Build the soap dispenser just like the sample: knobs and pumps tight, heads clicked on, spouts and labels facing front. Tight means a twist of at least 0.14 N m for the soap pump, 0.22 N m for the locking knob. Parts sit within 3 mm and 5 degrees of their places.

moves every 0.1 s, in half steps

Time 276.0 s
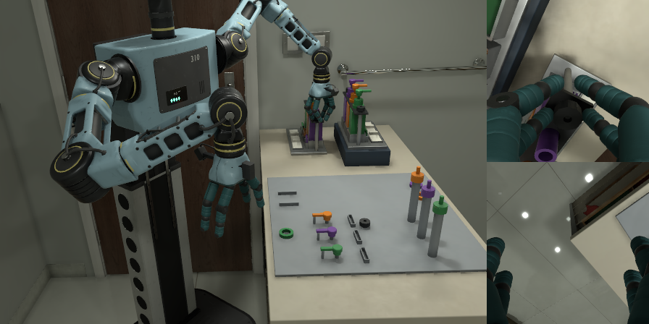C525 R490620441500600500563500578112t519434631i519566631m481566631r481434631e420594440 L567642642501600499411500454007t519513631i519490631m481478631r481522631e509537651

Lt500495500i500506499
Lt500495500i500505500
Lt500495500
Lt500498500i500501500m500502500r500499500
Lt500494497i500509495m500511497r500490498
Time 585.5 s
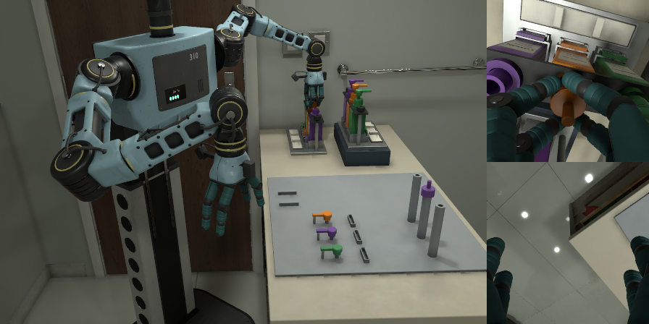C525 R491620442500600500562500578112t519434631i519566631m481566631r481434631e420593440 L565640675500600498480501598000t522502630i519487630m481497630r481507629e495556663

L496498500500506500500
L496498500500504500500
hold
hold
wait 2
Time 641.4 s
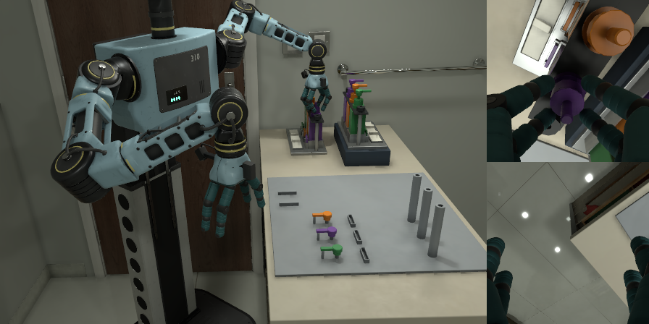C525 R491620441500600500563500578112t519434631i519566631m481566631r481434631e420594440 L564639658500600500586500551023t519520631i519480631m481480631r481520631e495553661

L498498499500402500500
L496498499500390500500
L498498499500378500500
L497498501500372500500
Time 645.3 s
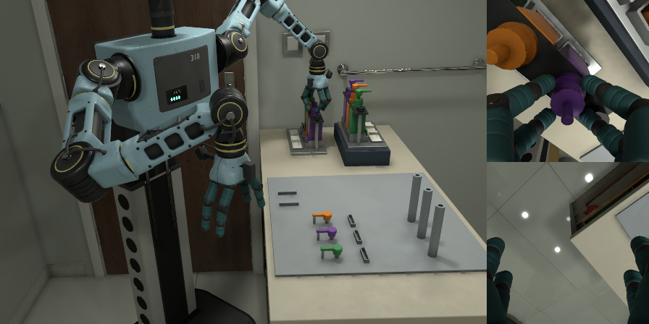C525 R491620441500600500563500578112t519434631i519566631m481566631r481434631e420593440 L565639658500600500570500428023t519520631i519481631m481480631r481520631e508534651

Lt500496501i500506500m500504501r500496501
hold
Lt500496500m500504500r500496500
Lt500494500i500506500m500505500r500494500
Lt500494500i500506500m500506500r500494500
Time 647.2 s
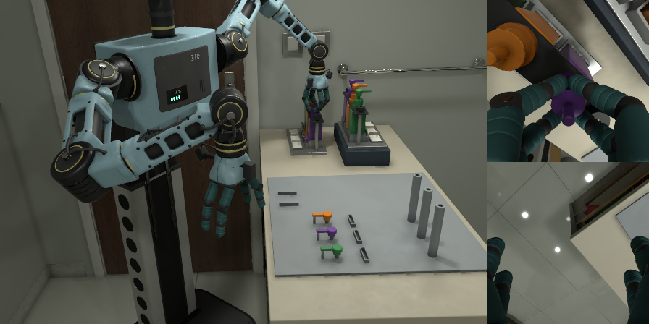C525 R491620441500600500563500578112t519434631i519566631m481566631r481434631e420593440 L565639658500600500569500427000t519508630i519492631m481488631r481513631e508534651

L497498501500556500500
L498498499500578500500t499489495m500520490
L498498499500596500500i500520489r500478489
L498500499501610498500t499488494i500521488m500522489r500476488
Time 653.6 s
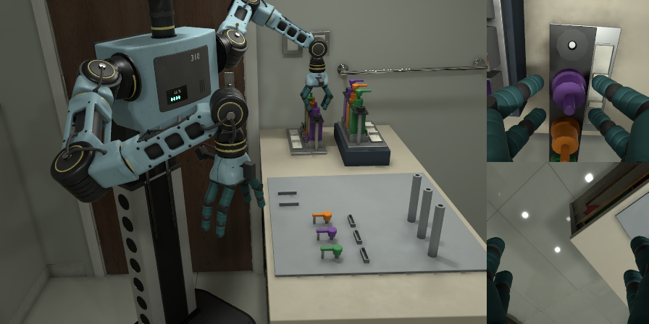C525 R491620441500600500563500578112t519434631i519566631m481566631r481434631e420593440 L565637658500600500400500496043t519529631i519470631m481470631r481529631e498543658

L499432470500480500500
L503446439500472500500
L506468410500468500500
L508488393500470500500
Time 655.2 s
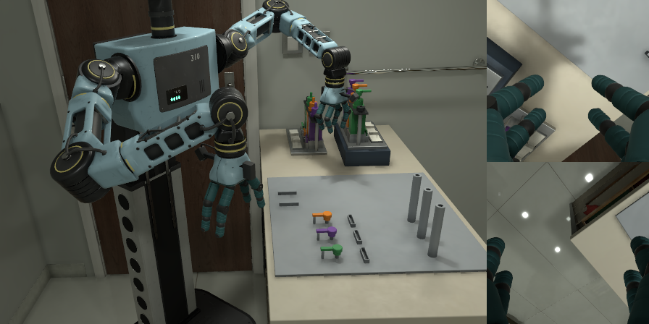C525 R491620441500600500563500578112t519434631i519566631m481566631r481434631e420593440 L568633590499600501424500436043t519529631i519470631m481470631r481529631e527554649

L495522382499468497500
L494524379499470497500
L495522377498470499500e556642419
L494522375498470499500e550628401
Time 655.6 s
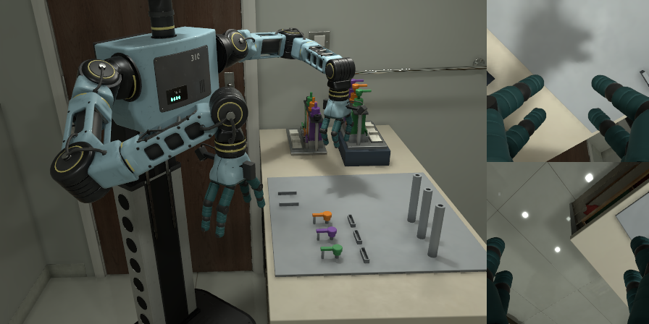C525 R491620441500600500563500578112t519434631i519566631m481566631r481434631e420593440 L568637570500600500437500423043t519529631i519470631m481470631r481529631e538578639

L493522377501470498500
L490524380501472498500
L486524383501472498500
L481522385499472497500
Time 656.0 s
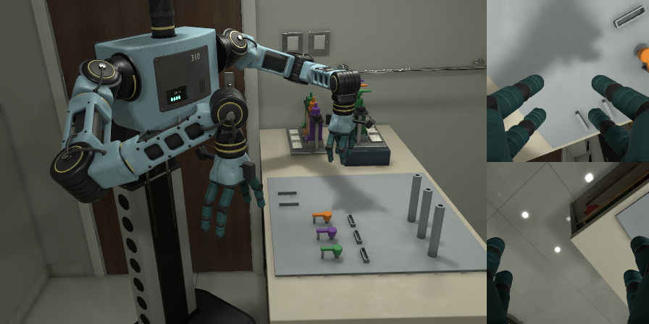C525 R491620441500600500563500578112t519434631i519566631m481566631r481434631e420593440 L567641552499600501449500414043t519529631i519470631m481470631r481529631e544594621

L478520383499474497500
L473520384499476497500
L469518384499476497500
L463516386499478497500
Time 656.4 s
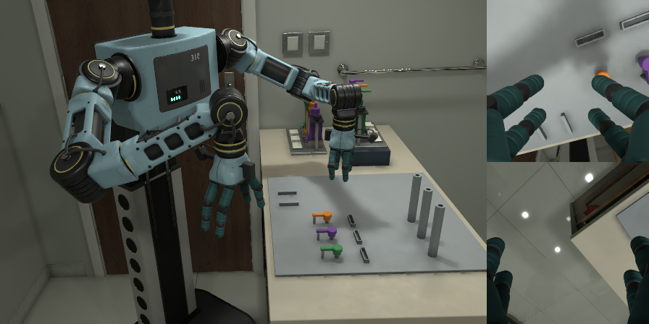C525 R491620441500600500563500578112t519434631i519566631m481566631r481434631e420593440 L563645529500600501465501406043t519529631i519470631m481470631r481529631e545602602

L463514388499478497500e493514394
L464516391498478499500e488508394
L466520392498478499500e482504394
L464522391498478499500e476500393
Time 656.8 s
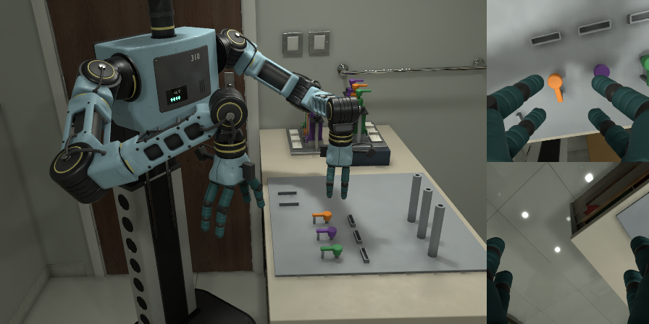C525 R490620441500600500563500578112t519434631i519566631m481566631r481434631e420593440 L558647512500600501477501403043t519529631i519470631m481470631r481529631e543604584

L463520388499478497500
L461520388499478497500
L463522388499478497500
L466528392499480497500
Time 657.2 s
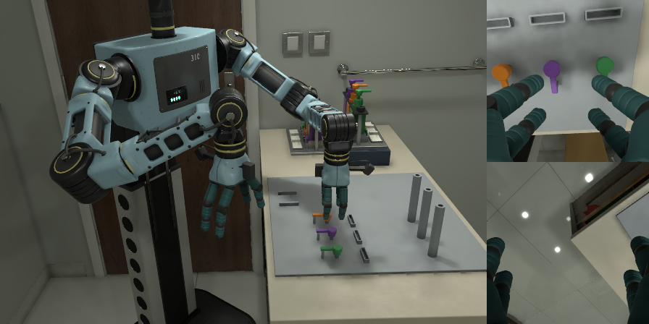C525 R490620441500600500563500578112t519434631i519566631m481566631r481434631e420593440 L551651493499600502490502401043t519529631i519470631m481470631r481529631e537603565

L475542417497484497500
L484556448
L494556478496496499500
L500548496
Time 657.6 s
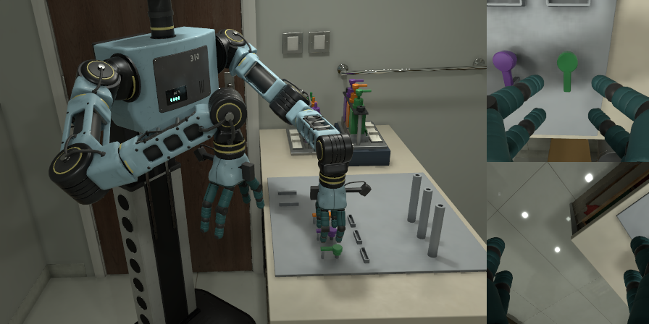C525 R490620441500600500563500578112t519434631i519566631m481566631r481434631e420593440 L547659479500600502499502400043t519529631i519470631m481470631r481529631e529601553

L503530503
hold
hold
hold
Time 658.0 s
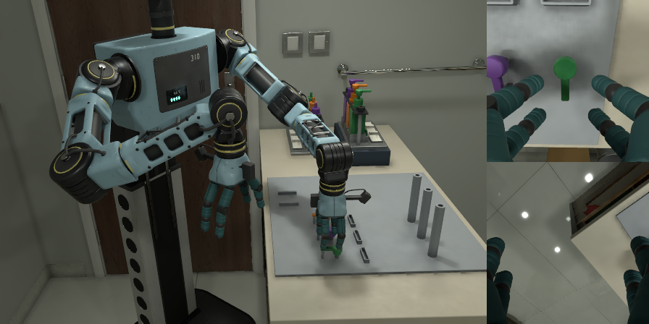C525 R490620441500600500563500578112t519434631i519566631m481566631r481434631e420593440 L547663479500600501499501400043t519529631i519470631m481470631r481529631e528602552

hold
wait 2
L501500507
hold
L501498507
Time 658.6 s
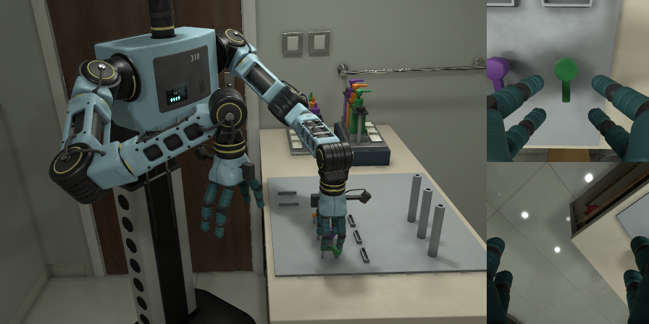C525 R490620441500600500563500578112t519434631i519566631m481566631r481434631e420593440 L547664479500600501498501400043t519529631i519470631m481470631r481529631e528602553

hold
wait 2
L500504504t500499500i500501500m500501500r500499500
L502510505t500495499i500508499m500507499r500492499
L501518507498500499500t500498500i500502500m500503500r500498500
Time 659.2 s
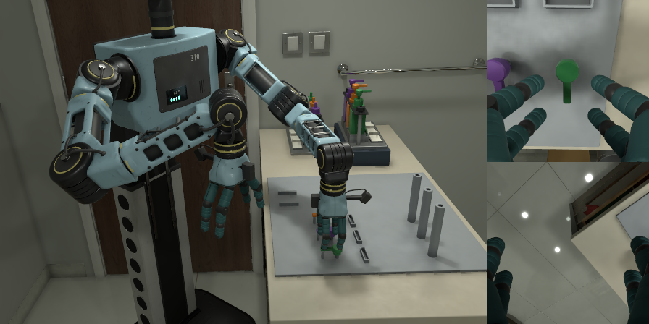C525 R490620441500600500563500578112t519434631i519566631m481566631r481434631e420593440 L548664479500600501499501400040t519528631i519472631m481471631r481527631e528602553

L501524507t500495499i500508499m500508499r500491498
L502526505t500501501i500499501m500499501r500502501
L500526504
L501522503
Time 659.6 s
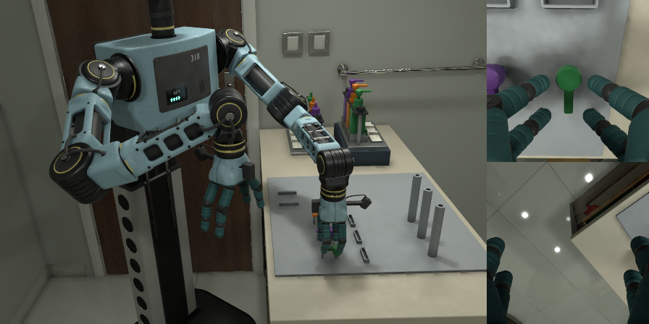C525 R490620441500600500563500578112t519434631i519566631m481566631r481434631e420593440 L548669480500600500498500400035t519526631i519475631m481475631r481524631e527603553

L499516502i500498500r500503500
L501510503
L499504504
hold
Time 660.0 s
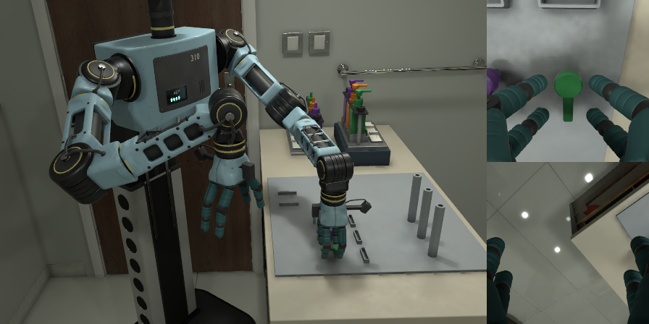C525 R490620441500600500563500578112t519434631i519566631m481566631r481434631e420593440 L548671480500600500499500400038t519527631i519473631m481473631r481527631e526603552

L499498504
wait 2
Lt500494500i500505500m500505500r500495500
hold
Lt500494500m500505500r500495500
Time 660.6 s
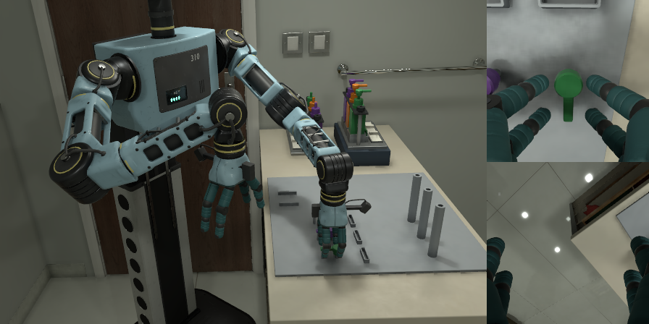C525 R490620441500600500563500578112t519434631i519566631m481566631r481434631e420593440 L548671480500600500499500400031t519523631i519476631m481476631r481525631e526603552

Lt500494500i500505500m500505500r500495500
Lt500494500i500505500m500505500r500495500
Lt500494500i500505500m500505500r500495500
Lt500500499i500499500m500505500r500495500
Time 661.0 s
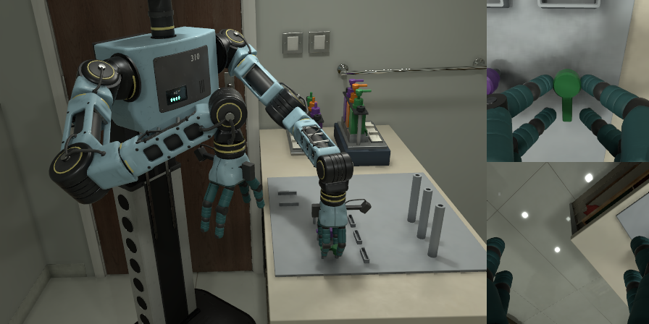C525 R490620441500600500563500578112t519434631i519566631m481566631r481434631e420593440 L548671480500600500498500400023t519518632i519479631m481481631r481519631e526603552

Lm500505500r500495500
Lm500505500r500495500
Li500501500m500505500r500495500
Li500501500m500505500r500495500
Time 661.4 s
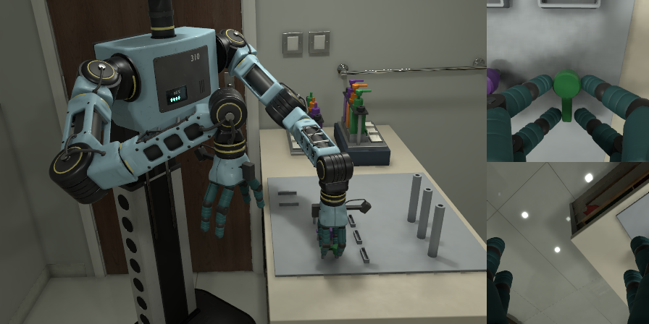C525 R490620441500600500563500578112t519434631i519566631m481566631r481434631e420593440 L548671480500600500498500400025t519519631i519478631m481487631r481514631e526603552

Lm500505500r500495500
Lm500501500r500498500
Lt500493498i500513496m500512495r500489495
L499496504t500485494i500524490m500523487r500478488
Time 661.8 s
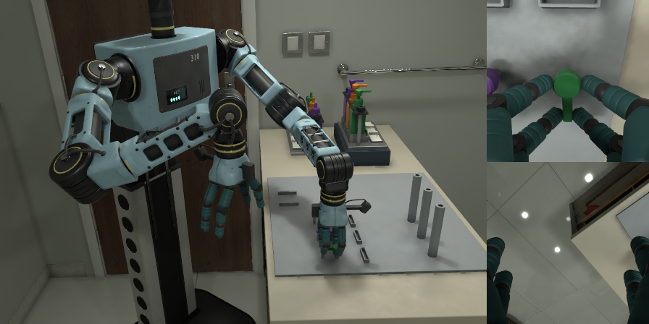C525 R490620441500600500563500578112t519434631i519566631m481566631r481434631e420593440 L548671480500600500499500400023t519519631i519480631m481489632r481512631e526603552

L499480504t500479491i500532484m500531481r500470481
L500460506i500529485
L504436523t500481492m500529482e533494530
L512426546r500472483
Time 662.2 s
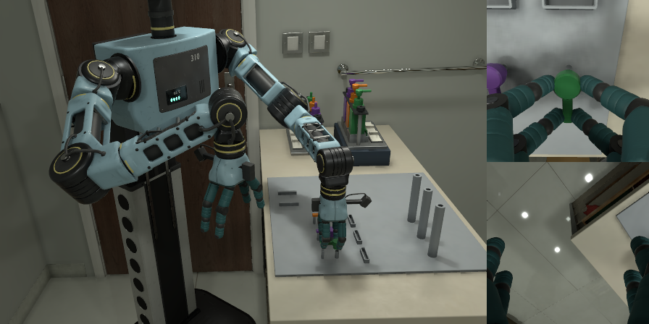C525 R490620441500600500563500578112t519434631i519566631m481566631r481434631e420593440 L548667480500600500499500400019t519517630i519482630m481490631r481510630e529603554

L521428577
L527440605
L530448624502500501500
L530450630
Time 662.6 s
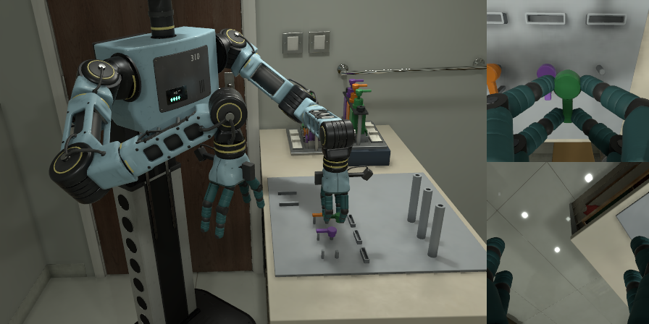C525 R490620441500600500563500578112t519434631i519566631m481566631r481434631e419593440 L552655495501600499499499400019t519517630i519482630m481490631r481510630e538606571

L530452630
L528454630
L531454628
L531454628
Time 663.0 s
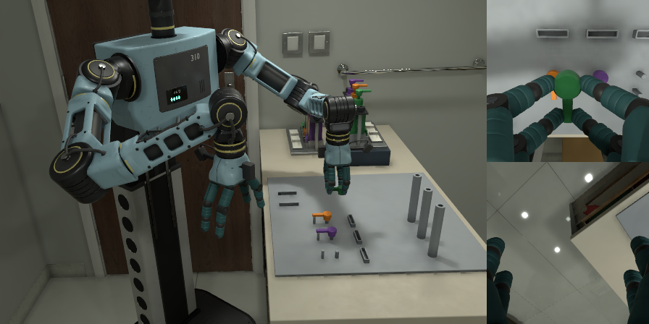C525 R490620441500600500563500578112t519434631i519566631m481566631r481434631e419593440 L557647516501600499499499400019t519517630i519482630m481490631r481510630e542607591

L531454633
L528456636
L525458637
L523462638
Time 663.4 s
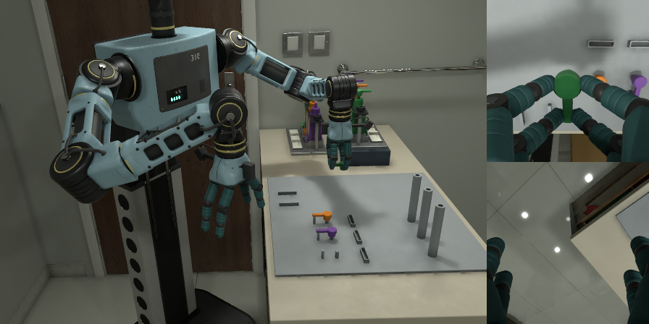C525 R491620441500600500563500578112t519434631i519566631m481566631r481434631e420593440 L562640535501600499499499400019t519517630i519482630m481490631r481510630e543602611

L515466640
L510470642
L505470644502498501500
L503470643502500501500
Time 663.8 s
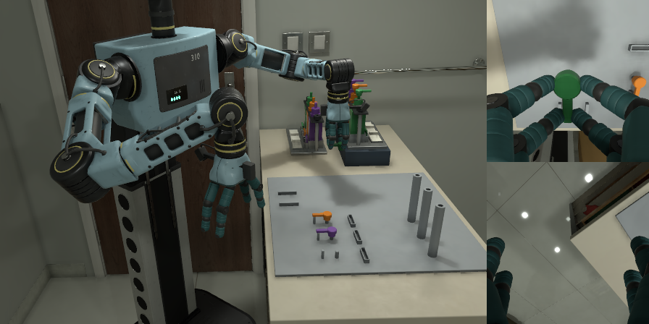C525 R491620441500600500563500578112t519434631i519566631m481566631r481434631e420593440 L565634562501600499499499400019t519517630i519482630m481490631r481510630e539589633

L497470637e446252593
L493470631e432242552
L494470633
L498470641
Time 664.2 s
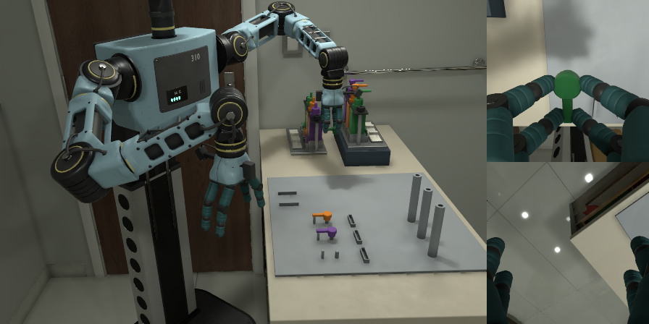C525 R491620441500600500563500578112t519434631i519566631m481566631r481434631e420594440 L565630584501600500498500400019t519517630i519482630m481490631r481510630e528549646

L500470646
L502470647e406436521
L502474645
L501480644
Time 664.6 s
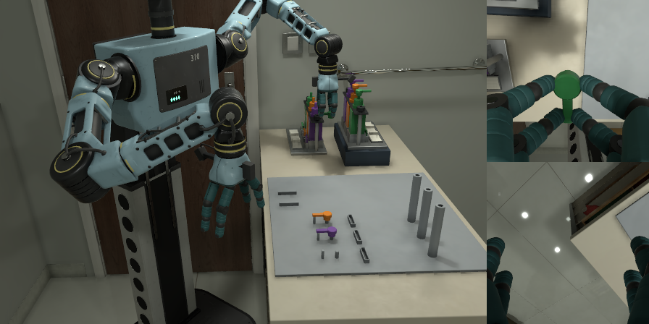C525 R490620441500600500563500578112t519434631i519566631m481566631r481434631e420593440 L565625608501600499499499400019t519517630i519482630m481490631r481510630e511534650

L497486643
L493492642
L491496641
L489498640
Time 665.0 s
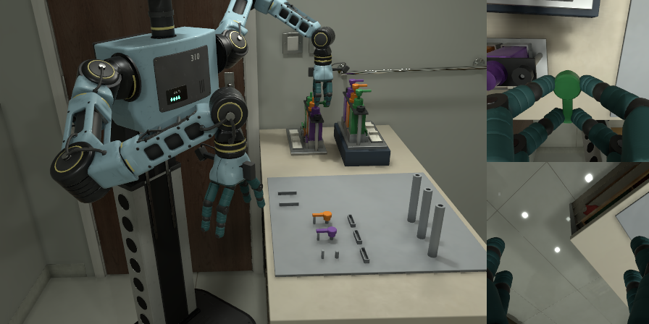C525 R491620441500600500563500578112t519434631i519566631m481566631r481434631e420593440 L565624632501600499499499400019t519517630i519482630m481490631r481510630e500532652

L489498640
L486498639
L488496639
L489496636
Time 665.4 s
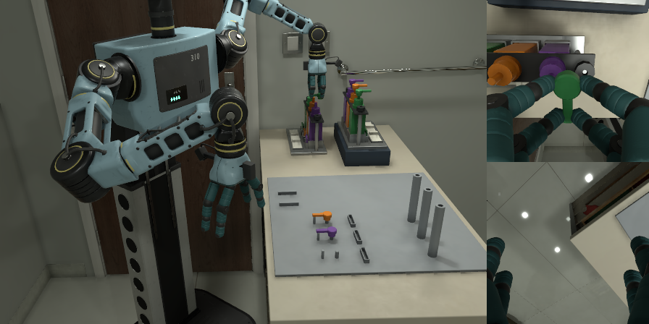C525 R491620441500600500563500578112t519434631i519566631m481566631r481434631e420593440 L564624656501600499499499400018t519517630i519482630m481490631r481510630e495534654

L489498636
L489500636
L488500633
L490500623
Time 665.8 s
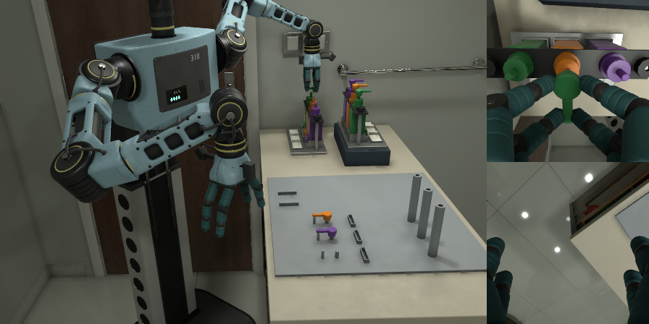C525 R491620441500600500563500578112t519434631i519566631m481566631r481434631e420593440 L562623676501600499499499400018t519517630i519482630m481490631r481510630e494539657

L491508600
L493516572
L496516543
hold
